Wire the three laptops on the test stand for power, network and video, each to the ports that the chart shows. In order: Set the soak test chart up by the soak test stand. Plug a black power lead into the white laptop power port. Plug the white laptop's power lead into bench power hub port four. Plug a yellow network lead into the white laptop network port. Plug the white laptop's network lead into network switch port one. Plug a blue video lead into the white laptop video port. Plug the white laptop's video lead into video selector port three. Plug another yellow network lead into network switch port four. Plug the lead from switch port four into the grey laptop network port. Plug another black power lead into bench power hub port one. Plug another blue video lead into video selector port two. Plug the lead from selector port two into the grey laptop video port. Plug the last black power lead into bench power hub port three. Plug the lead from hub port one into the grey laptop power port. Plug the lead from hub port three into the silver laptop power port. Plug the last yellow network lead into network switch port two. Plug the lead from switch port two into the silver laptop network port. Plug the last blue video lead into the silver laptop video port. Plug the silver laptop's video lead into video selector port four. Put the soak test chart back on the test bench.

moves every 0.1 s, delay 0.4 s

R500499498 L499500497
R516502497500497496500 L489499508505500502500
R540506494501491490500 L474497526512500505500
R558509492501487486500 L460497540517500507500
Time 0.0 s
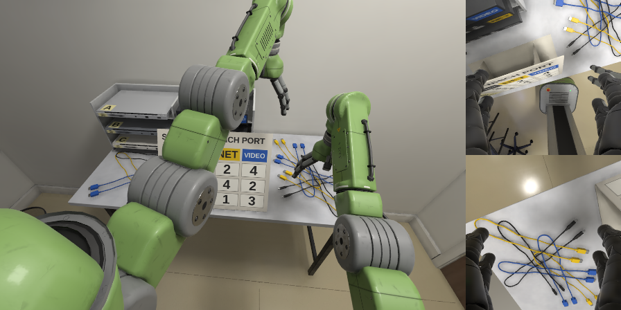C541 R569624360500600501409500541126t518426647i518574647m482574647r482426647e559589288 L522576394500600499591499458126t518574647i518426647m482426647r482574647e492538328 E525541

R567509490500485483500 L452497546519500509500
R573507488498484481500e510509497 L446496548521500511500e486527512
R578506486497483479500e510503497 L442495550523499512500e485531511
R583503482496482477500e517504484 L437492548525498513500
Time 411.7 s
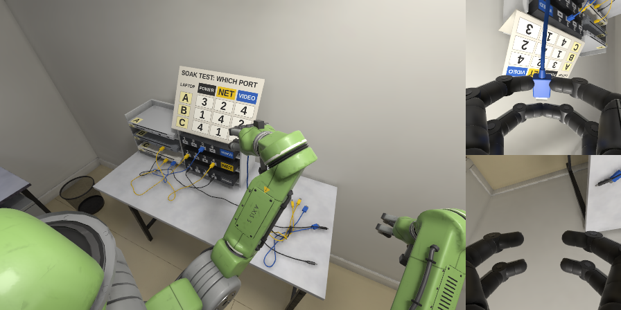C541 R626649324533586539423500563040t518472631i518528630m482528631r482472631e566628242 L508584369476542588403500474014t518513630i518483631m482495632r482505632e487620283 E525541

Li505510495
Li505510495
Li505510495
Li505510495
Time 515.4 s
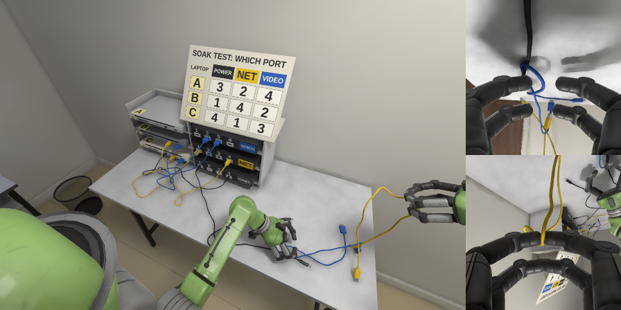C541 R610606327455564562419500441000t518492631i518507631m482505631r482495631e586605247 L552676329570570489517499599024t519520630i518480631m482480631r482519631e466641271 E525541

hold
hold
Lt500494500i500505500m500505500r500495500
hold
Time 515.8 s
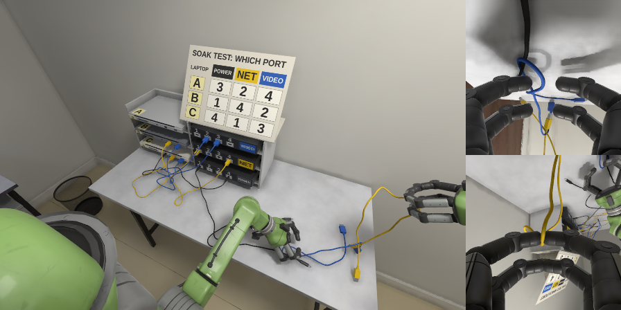C541 R610606327455564562419500441000t518492631i518507631m482505631r482495631e586605247 L555676329570570489517499599024t519520630i518480631m482480631r482519631e467641272 E525541

Lt500495500i500505500m500505500r500495500
Lt500497500i500505500m500505500r500495500
Li500505500m500505500r500495500
Lt500498500i500505500m500505500r500495500
Lt500497500i500505500m500505500r500495500
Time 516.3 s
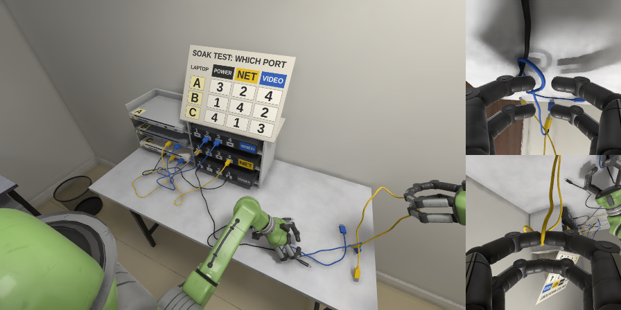C541 R610606327455564562419500441000t518492631i518507631m482505631r482495631e586605247 L555676329570570489517499599016t519516630i518483631m482484631r482516631e467641272 E525541

Lt500496500i500505500m500505500r500495500
Lt500496500i500505500m500505500r500495500
Lt500496500i500505500m500505500r500495500
Lt500495499i500506499m500506499r500494499
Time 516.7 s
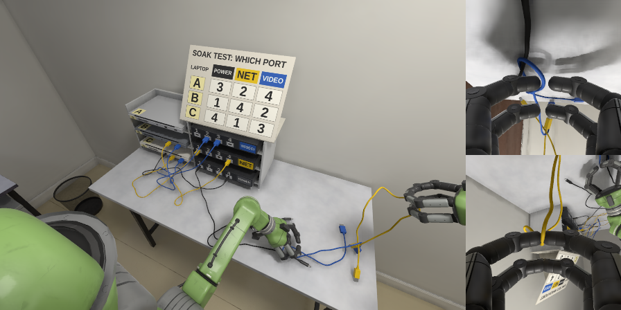C541 R610606327455564562419500441000t518492631i518507631m482505631r482495631e586605247 L555676329570570489517499599006t519512630i518490631m482490631r482510631e467641272 E525541

Lt500499499i500502499m500506499r500494499
Lt500495496i500509494m500508494r500491494
Lt500490493i500516489m500515489r500485489
Lt500486491i500521485m500520484r500480484
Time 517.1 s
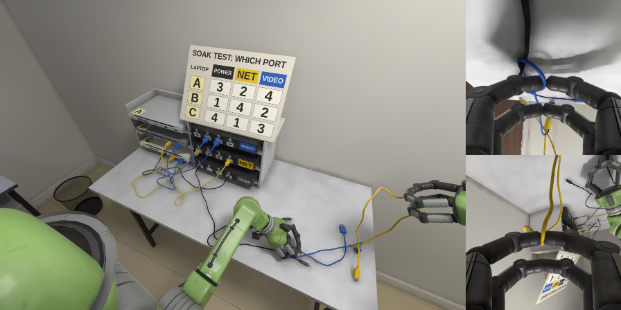C541 R610606327455564562419500441000t518492631i518507631m482505631r482495631e586605247 L555676329570570489517499599000t519509632i518493632m482494632r482506632e467641272 E525541

hold
L499497500i500518487m500519486
L499493500m500519487
L500488499r500481486
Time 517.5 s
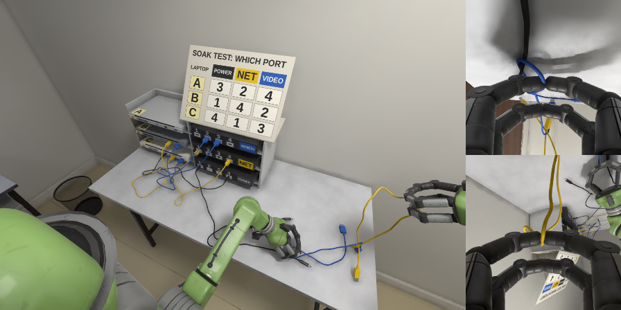C541 R610606327455564562419500441000t518492631i518507631m482505631r482495631e586605247 L555676329570570489517499599000t519508630i518495630m482495631r482505631e467641272 E525541

L502484499
L502485498
hold
hold
